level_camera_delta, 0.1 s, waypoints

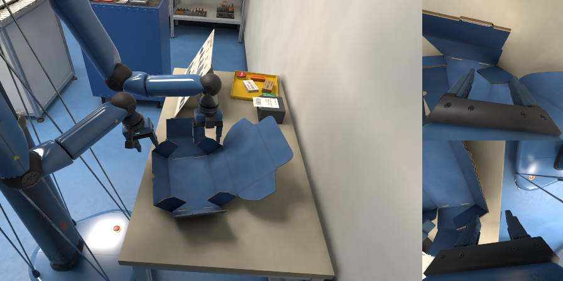R -191 722 765, 20 96 21, -96 23 -13, 55. L 25 712 803, -1 99 -11, 98 3 17, 77. Base. Camera 1677, 4 67 75, 100 -6 0

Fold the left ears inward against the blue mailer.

R541502502501501493501 L459499491499500502499 B501499500
